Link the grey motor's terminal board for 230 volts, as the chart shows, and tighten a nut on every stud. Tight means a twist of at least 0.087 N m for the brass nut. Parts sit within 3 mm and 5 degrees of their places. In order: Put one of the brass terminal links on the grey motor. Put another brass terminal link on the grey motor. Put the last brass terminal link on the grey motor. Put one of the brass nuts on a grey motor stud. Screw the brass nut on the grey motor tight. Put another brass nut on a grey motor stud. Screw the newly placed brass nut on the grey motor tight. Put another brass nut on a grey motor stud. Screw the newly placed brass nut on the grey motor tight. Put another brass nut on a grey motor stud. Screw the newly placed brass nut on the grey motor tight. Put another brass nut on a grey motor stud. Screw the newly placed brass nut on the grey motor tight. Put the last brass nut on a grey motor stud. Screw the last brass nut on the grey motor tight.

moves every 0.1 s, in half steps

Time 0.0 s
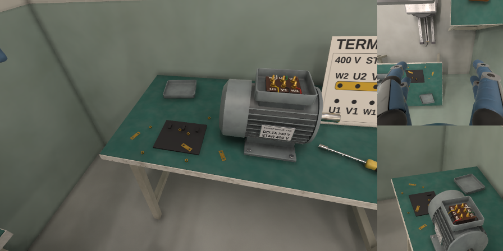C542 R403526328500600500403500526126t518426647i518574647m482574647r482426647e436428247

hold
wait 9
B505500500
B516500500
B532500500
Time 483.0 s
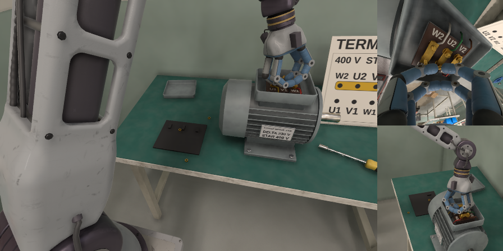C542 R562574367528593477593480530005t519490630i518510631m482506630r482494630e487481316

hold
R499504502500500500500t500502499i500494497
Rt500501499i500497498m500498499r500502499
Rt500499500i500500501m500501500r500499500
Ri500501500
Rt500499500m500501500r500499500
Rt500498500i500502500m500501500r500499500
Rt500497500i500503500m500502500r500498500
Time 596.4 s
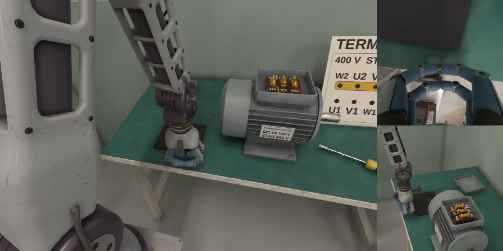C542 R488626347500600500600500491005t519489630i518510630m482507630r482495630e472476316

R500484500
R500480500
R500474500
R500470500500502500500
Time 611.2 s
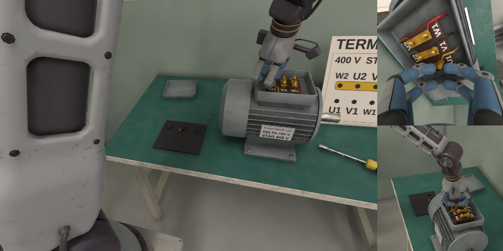C542 R550575377501597524438519424013t519486630i518514631m482513630r482487631e485476305

R499494497500484500500m500501500
R497494494500460500500
R497498489500436500500
R498500487500418500500
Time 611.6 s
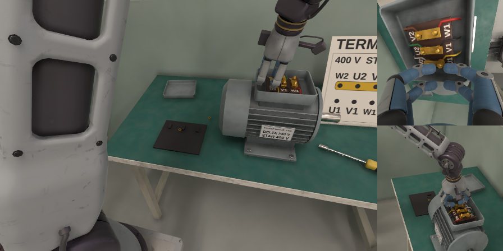C542 R550574375493597522469519407012t519486630i518514631m482514630r482487631e487476305

R498500487497408501500
R501500489483406498500
R503500490469408495500
R503500490467408489500
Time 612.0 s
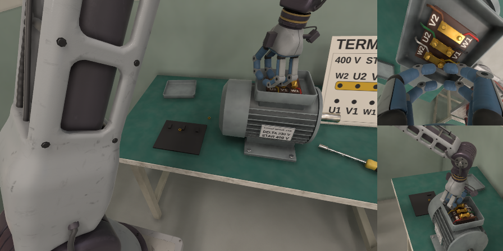C542 R550574372486599499536504407012t519486630i518514631m482514630r482486631e492481311

R506500489474408486500
R506498492475408480500
R508500493477408476500
R510500494486406483500
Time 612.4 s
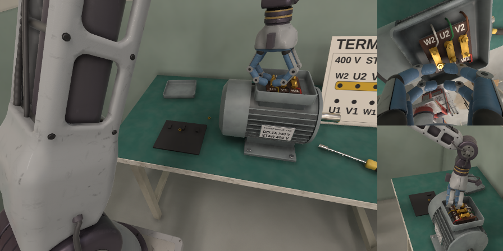C542 R552574369509598480586482453012t519486630i518514631m482514630r482486631e488481316

R513500493497402494500
R514500496501402498500
R514498499500402500500
R515500501498402504500
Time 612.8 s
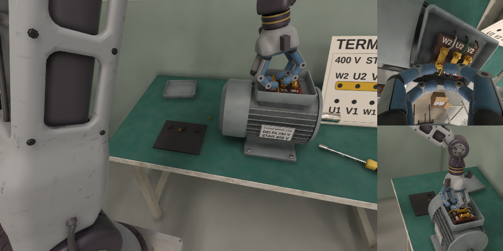C542 R556574369521597490596482523012t519486630i518514631m482514630r482486631e484477311

R514500503498404508500
R513500505494412511500
R511500506494424508500
R506504506495450504500
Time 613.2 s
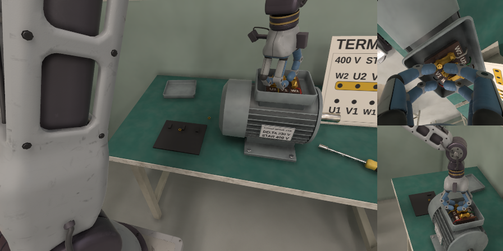C542 R558574370518598499567489574012t519486630i518514631m482514630r482486631e485477309

R504506502499474502500
R502506501499490502500
hold
R500500500500500500500
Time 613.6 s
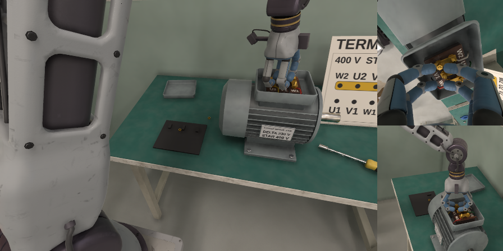C542 R558575371517598499561490578012t519486630i518514631m482514630r482486631e486477309

hold
R500500500t500502500i500498500m500499500r500502500
Rt500505500i500495500m500495500r500505500
Ri500495500
